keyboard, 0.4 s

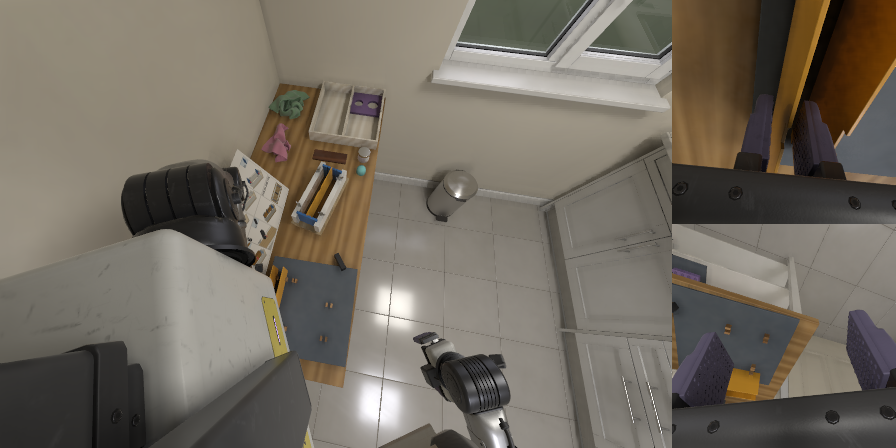R 229 616 -111, 0 100 0, 34 0 -94, 94. L -261 863 38, 0 100 0, 99 0 -16, 20. Base. Head 70 69. Camera 1806, 0 93 36, 100 0 0

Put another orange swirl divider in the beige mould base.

L> x19
